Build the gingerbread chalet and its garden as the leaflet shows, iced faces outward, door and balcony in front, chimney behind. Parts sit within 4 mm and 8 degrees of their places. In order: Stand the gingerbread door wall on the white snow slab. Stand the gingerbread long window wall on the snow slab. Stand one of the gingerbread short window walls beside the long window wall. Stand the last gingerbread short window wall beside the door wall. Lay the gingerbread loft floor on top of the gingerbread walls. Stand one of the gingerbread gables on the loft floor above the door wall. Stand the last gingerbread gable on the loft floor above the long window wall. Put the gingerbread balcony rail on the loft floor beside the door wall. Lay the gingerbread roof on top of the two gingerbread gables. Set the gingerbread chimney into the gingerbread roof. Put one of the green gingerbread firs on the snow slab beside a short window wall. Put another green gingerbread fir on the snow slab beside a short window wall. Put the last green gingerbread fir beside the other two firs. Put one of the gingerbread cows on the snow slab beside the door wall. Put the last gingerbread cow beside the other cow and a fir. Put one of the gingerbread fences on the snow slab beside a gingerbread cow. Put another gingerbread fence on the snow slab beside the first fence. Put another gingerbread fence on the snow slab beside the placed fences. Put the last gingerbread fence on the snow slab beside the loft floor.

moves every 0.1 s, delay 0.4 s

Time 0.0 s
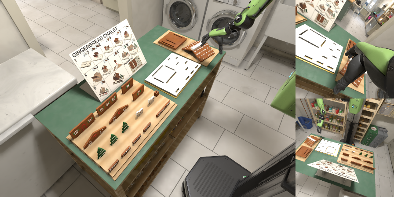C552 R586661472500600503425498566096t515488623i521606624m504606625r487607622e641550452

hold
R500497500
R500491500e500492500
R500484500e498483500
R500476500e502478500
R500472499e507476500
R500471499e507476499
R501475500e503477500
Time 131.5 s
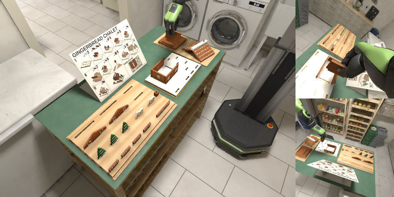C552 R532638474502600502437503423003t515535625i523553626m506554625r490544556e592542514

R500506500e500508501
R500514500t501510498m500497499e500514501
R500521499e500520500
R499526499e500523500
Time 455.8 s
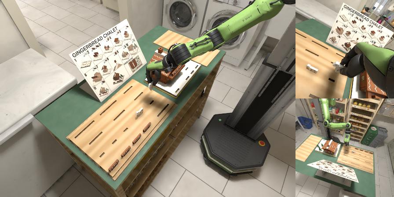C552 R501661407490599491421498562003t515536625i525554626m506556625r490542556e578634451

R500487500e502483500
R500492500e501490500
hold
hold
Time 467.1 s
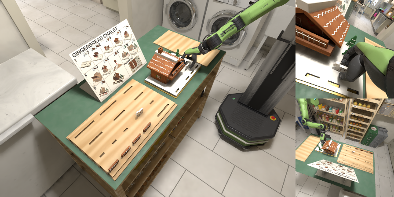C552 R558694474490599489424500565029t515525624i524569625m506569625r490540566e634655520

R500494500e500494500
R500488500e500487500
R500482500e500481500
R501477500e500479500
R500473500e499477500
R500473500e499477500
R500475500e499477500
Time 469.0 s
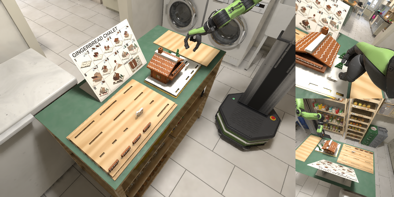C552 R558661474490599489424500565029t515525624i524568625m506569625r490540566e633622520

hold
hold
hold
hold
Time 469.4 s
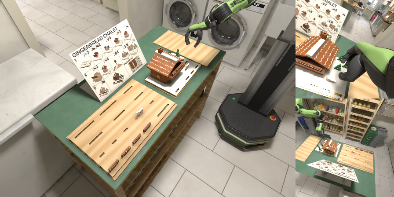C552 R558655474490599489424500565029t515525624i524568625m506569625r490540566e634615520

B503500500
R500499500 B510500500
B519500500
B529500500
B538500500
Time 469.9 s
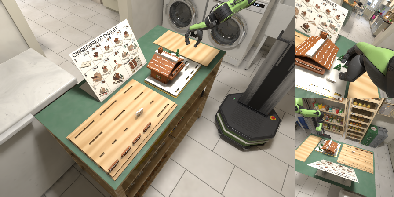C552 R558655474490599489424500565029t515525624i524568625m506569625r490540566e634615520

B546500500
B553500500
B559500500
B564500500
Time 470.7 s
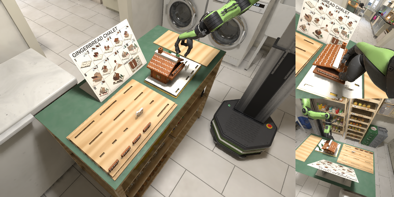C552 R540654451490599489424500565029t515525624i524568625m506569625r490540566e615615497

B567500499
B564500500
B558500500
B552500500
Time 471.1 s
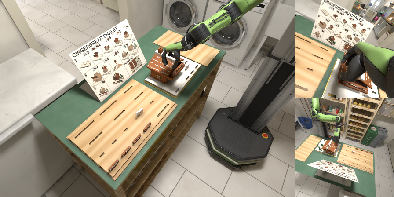C552 R521655428490599489424500565029t515525624i524568625m506569625r490540566e597615474

B544500500
B536500500
B528500500
B519500500
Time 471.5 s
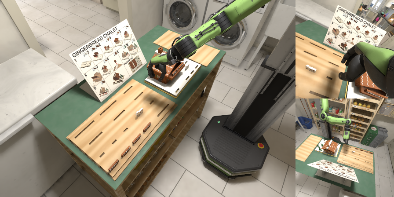C552 R504655406491599489424500566029t515525624i524568625m506569625r490540566e580615453

hold
hold
hold
hold
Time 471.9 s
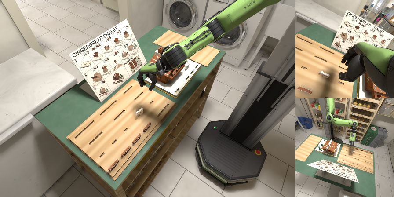C552 R494655394491599489424500566029t515525624i524568625m506569625r490540566e570615440

hold
hold
R497497498
R495492497500499500500
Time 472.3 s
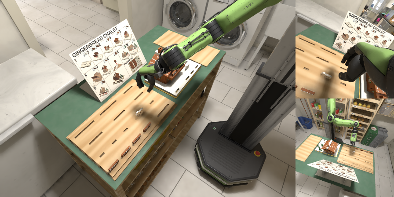C552 R493654392490599489424500566029t515525624i524568625m506569625r490540566e569615438

R493486496501498500500
R490483494501498500500
R489482492501498500500
R490483492501498500500
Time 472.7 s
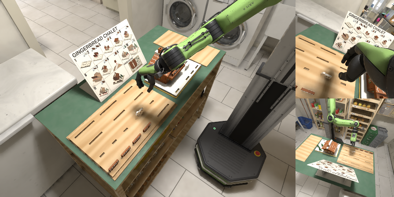C552 R492654392490599489424500566029t515525624i524568625m506569625r490540566e569615438

R492485494
R494489496500499501500
R497495498
R499498499500499500500
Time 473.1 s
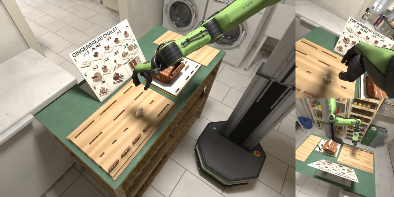C552 R489648389491599490423499563029t515525624i524568625m506569625r490540566e565613434

hold
hold
hold
R501503501
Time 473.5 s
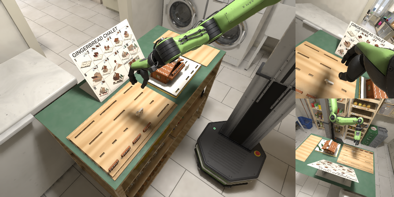C552 R486643388490599490422498562029t515525624i524568625m506569625r490540566e563612432

R501508501e500508500
R500514500e500515500
R500518499e499519499
R499522499e500520499
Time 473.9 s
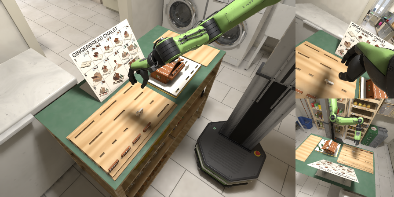C552 R486643387490599490421498562029t515525624i524568625m506569625r490540566e563611432

R500525500e501522500
R500525500e501522500
R501522500e500522500
R500520500e500521500
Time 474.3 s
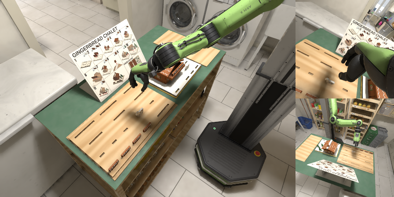C552 R486650387491599490421498562029t515525624i524568625m506569625r490540566e563617432

R500520500e500521500
R500521499e500521500
R500522499e500522500
R500522500e500522500
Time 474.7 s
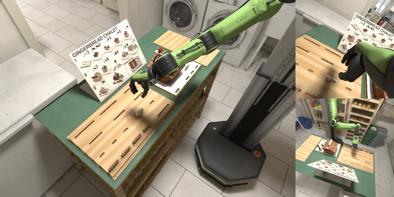C552 R486660388491599490421499562029t515525624i524568625m506569625r490540566e563626432

R500521500e500522500
R501521500e500522500
R501521500e500522500
R500522500e500521500
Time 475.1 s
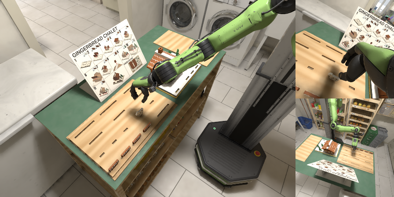C552 R486670387491599490421499561029t515525624i524568625m506569625r490540566e563636432

R500522500e500521500
R500521499e500521499
R500520499e500521500
R500520500e500521500
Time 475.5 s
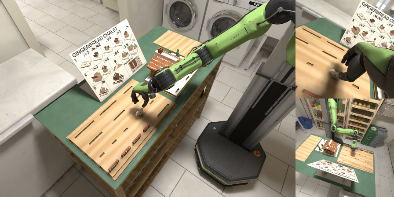C552 R486679388491599490421499562029t515525624i524568625m506569625r490540566e563645432

R500518500e499520500
R500514500e498519500
R500509500e499513500
Re500506500
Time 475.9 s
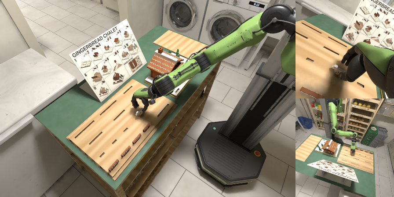C552 R486688387491599490421499561029t515525624i524568625m506569625r490540566e563654432

hold
hold
R501501500
hold
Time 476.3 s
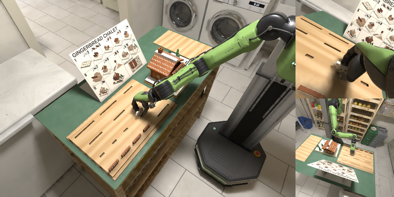C552 R486693387490599490421498562029t515525624i524568625m506569625r490540566e563662432

Rt500504500i500496500m500495500
hold
Ri500496500m500495500
Rt500503500i500496500m500495500
Rt500503500i500496500m500495500
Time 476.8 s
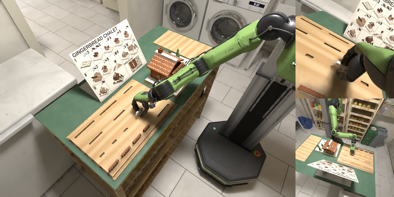C552 R486693387490599490421498562029t515525624i524568625m506569625r490540566e563662432

Rt500503500i500495500m500495500
Rt500503500i500495500m500495500
Rt500503500i500495500m500495500
Rt500503500i500495500m500495500
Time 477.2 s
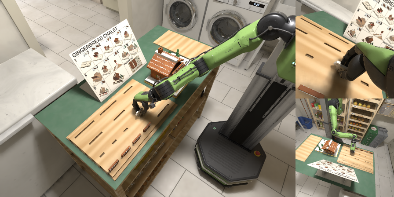C552 R486693387490599490421498562018t515529624i524563625m506562625r490540566e563662432

Rt500504500i500495500m500495500
Ri500495500m500499500
Rt500501500i500499500m500498499
Rt500506498i499498499m500496498r500500499
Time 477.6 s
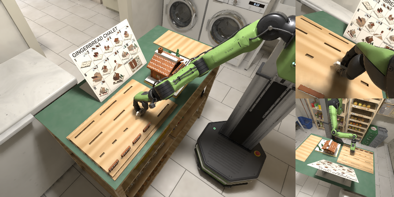C552 R486693387490599490421498562008t515533624i524557625m506555625r490540566e563662432

Rt501510497i499497498m499494497r500500497
Rm499495497
Rt501510497i499495498m499494497r500500497
Rr500500497
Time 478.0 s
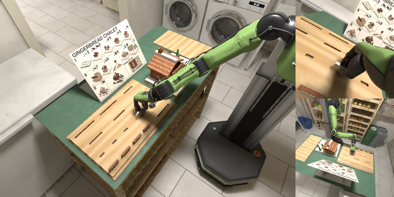C552 R486693387490599490421498562006t515533625i524554626m507554626r490540566e563662432

hold
Rr500500497
hold
Rr500501497
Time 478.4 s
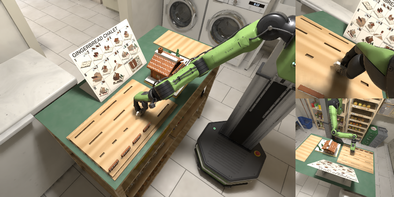C552 R486694387490599490421498562004t515535624i524554625m506553625r490540562e563662432

R500499500
R500496500
R500491500r500501499e500492500
R500485500e500484500
R501479500e500479500
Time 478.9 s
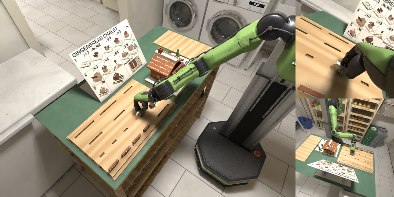C552 R486694387490599490421498562004t515535624i524554625m506553625r490540558e563662432

R501476500r500501499e499478500
R500471500e498476500
R500473500e499477500
R500476500e500477500
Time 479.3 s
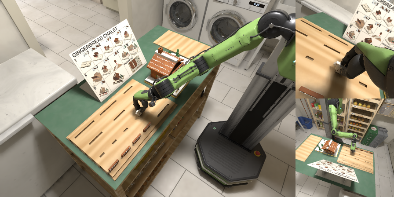C552 R486690387490599490421498562004t515535624i524554625m506553625r490542557e563658432

R501478500e500478500
R500477500e500478500
R500477501e500478500
R500476501e500477500
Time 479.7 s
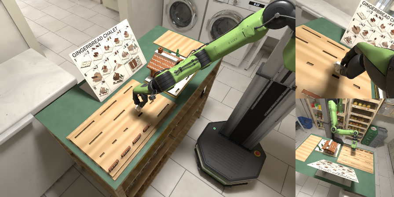C552 R486678387490599491421498562004t515535624i524554625m506553625r490543556e562648432

R501477500e500478500
R501478500e500478500
R500477500e500478500
R500477500e500477500
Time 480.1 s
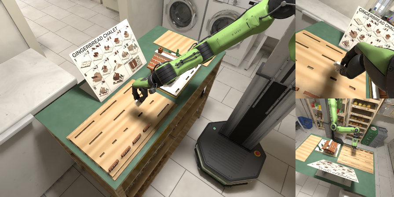C552 R486669387490599491421498562004t515535624i524554625m506553625r490543556e562638432

R500476500e500477500
R500479500e500478500
R500483500e501479500
R501489501e501485500
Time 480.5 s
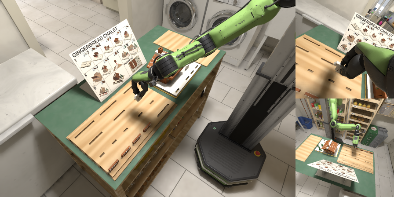C552 R486659387490599491421498562004t515535624i524554625m506553625r490543556e563628432

R501495501
hold
R499499499
hold
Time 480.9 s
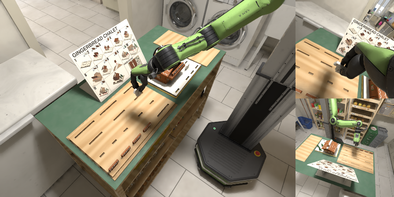C552 R486650387490599490421498562004t515535624i524554625m506553625r490543556e563618432

hold
hold
B496500500
B489500500
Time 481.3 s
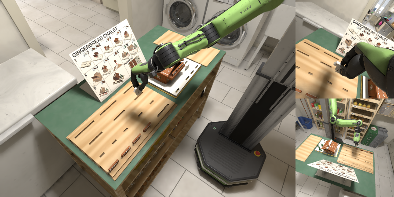C552 R486649388490599490421498562004t515535624i524554625m506553625r490543556e563617432

Rt500510497m500495498 B481500500
B473500500
B465500500
B458500500
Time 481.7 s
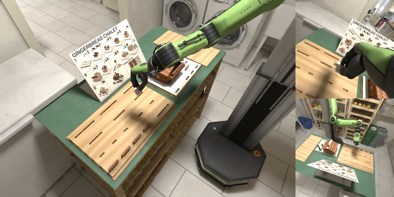C552 R486649388491599491421498562004t515535624i524554625m506553625r490543556e563617433

B452500501
R501499501 B446500501
B440500501
B436500500
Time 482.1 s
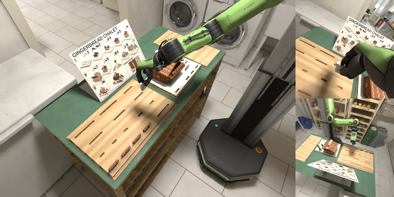C552 R493649396491599491421498562004t515535624i524554625m506553626r490543556e570617441

B432500500
B430500501
B428500501
B428500501
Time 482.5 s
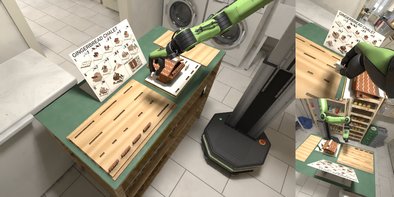C552 R507649414491599491421498561004t515535624i524554625m507553626r490543556e584617459

B428500501
B430500501
B432500500
B436500500
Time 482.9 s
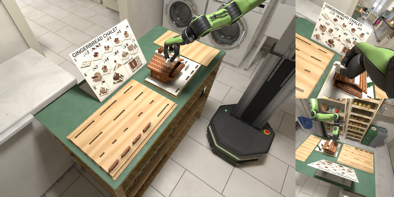C552 R526649437490599490421498561004t515535624i524554625m507553626r490543556e602617482

B441500500
B446500501
B451500501
B457500500
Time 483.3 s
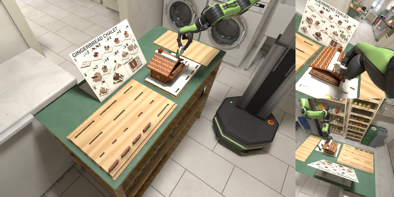C552 R544648461490599490421498561004t515535624i524554625m507553626r490543556e621617506

B465500500
B473500500
B481500500
B488500500
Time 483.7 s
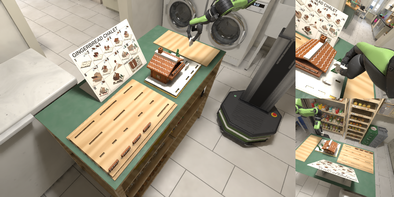C552 R559648479490599490421498561004t515535624i524554625m507553626r490543556e636617524

hold
hold
hold
hold
